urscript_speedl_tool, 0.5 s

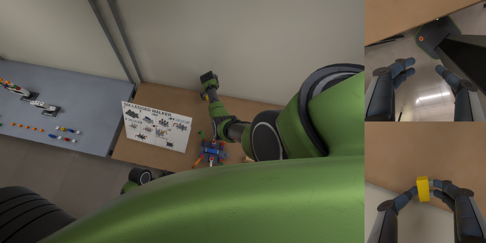R 174 913 568, -16 99 -1, -89 -15 -44, 26, tips 0 -21 145, 12 22 147, -12 22 146. L -122 890 -21, -1 100 0, 82 1 -58, 40, tips 0 29 146, 12 -28 147, -12 -28 147. Base. Camera 1006, 0 93 38, 100 0 0

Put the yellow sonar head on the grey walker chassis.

speedl(in_tool([0.191, 0.002, -0.065, -0.36, -0.37, 1.64]), a=5) # right
rq_move(232) # right
set_thumb([0.000, 0.000, 0.000]) # right
set_index([0.000, 0.000, 0.000]) # right
set_middle([0.000, 0.000, 0.000]) # right
speedl(in_tool([0.000, 0.001, 0.000, 0.00, 0.00, 0.00]), a=5) # left
rq_move(174) # left
set_thumb([0.000, 0.000, 0.000]) # left
set_index([0.000, 0.000, 0.000]) # left
set_middle([0.000, 0.000, 0.000]) # left
set_base([0.000, 0.000, 0.000])
